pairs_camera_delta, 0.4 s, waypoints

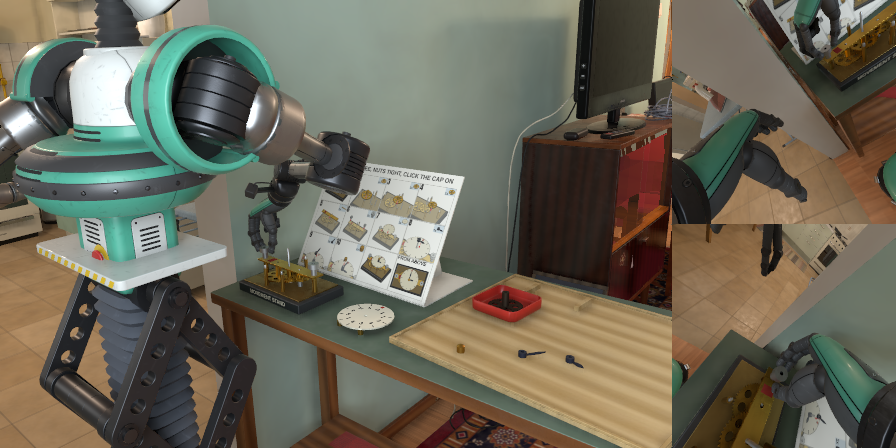R -170 55 1467, 7 96 28, -70 -16 70, 24, tips 15 27 124, 23 67 125, 7 67 125, -10 40 66, -22 39 59. L -432 49 1455, 4 95 29, -68 24 -69, 96, tips 15 12 123, 21 -106 124, 4 -106 125, -13 -107 122, -28 -104 102. Base. Camera 1390, -5 -96 -29

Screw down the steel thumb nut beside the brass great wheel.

R: position x=-1 y=+0 z=+1 rotation rx=-0.4 ry=-12.7 rz=-3.2 grip=-5 thumb thumb_x=+0 thumb_y=+2 thumb_z=+0 index index_x=+0 index_y=-2 index_z=+0 middle middle_x=-1 middle_y=-3 middle_z=+0 little little_x=+0 little_y=+0 little_z=+0 | L: position x=+0 y=+0 z=+0 rotation rx=-0.2 ry=+0.1 rz=-0.2 | base forward=+0 left=+0 turn_left=+0.0
